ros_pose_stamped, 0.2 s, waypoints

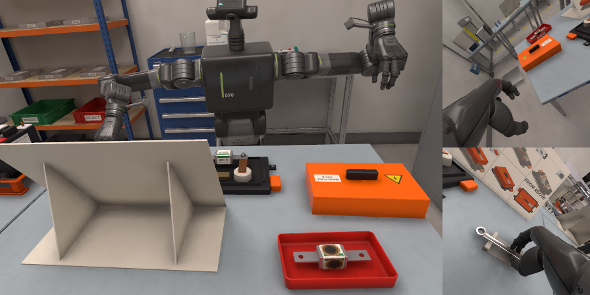R 432 -417 24, 13 -4 -99, 99 -9 13, 14, tips 14 37 122, 24 66 126, 6 67 127, -10 43 56, -22 42 50. L 334 442 193, 0 0 -100, -100 0 0, 58, tips 15 -10 124, 24 -83 125, 7 -83 125, -10 -41 66, -21 -39 59. Base. Camera 1242 -24 467, -89 -5 -46, -2 100 -8
right_pose: {position: {x: 0.4317, y: -0.4167, z: 0.0240}, orientation: {x: 0.736, y: 0.673, z: 0.033, w: 0.059}}
right_gripper: {position: 0.0139}
right_thumb: {thumb_x: 0.0142, thumb_y: 0.0374, thumb_z: 0.1224}
right_index: {index_x: 0.0242, index_y: 0.0659, index_z: 0.1262}
right_middle: {middle_x: 0.0064, middle_y: 0.0666, middle_z: 0.1271}
right_ring: {ring_x: -0.0099, ring_y: 0.0431, ring_z: 0.0559}
right_little: {little_x: -0.0219, little_y: 0.0418, little_z: 0.0504}
left_pose: {position: {x: 0.3337, y: 0.4419, z: 0.1930}, orientation: {x: 0.708, y: -0.706, z: 0.001, w: 0.000}}
left_gripper: {position: 0.0585}
left_thumb: {thumb_x: 0.0154, thumb_y: -0.0097, thumb_z: 0.1243}
left_index: {index_x: 0.0242, index_y: -0.0834, index_z: 0.1254}
left_middle: {middle_x: 0.0068, middle_y: -0.0829, middle_z: 0.1250}
left_ring: {ring_x: -0.0102, ring_y: -0.0406, ring_z: 0.0663}
left_little: {little_x: -0.0212, little_y: -0.0395, little_z: 0.0591}
base: {forward: 0.0000, left: 0.0000, turn_left: 0.000}

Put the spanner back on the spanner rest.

right_pose: {position: {x: 0.4321, y: -0.4169, z: 0.0247}, orientation: {x: 0.737, y: 0.673, z: 0.035, w: 0.058}}
right_gripper: {position: 0.0258}
right_thumb: {thumb_x: 0.0142, thumb_y: 0.0284, thumb_z: 0.1234}
right_index: {index_x: 0.0242, index_y: 0.0701, index_z: 0.1253}
right_middle: {middle_x: 0.0065, middle_y: 0.0696, middle_z: 0.1251}
right_ring: {ring_x: -0.0099, ring_y: 0.0431, ring_z: 0.0589}
right_little: {little_x: -0.0209, little_y: 0.0388, little_z: 0.0534}
left_pose: {position: {x: 0.3339, y: 0.4420, z: 0.1929}, orientation: {x: 0.708, y: -0.706, z: 0.001, w: 0.001}}
left_gripper: {position: 0.0589}
left_thumb: {thumb_x: 0.0155, thumb_y: -0.0095, thumb_z: 0.1243}
left_index: {index_x: 0.0243, index_y: -0.0839, index_z: 0.1254}
left_ring: {ring_x: -0.0103, ring_y: -0.0406, ring_z: 0.0664}
left_little: {little_x: -0.0216, little_y: -0.0395, little_z: 0.0582}
base: {forward: -0.0005, left: 0.0002, turn_left: -0.001}
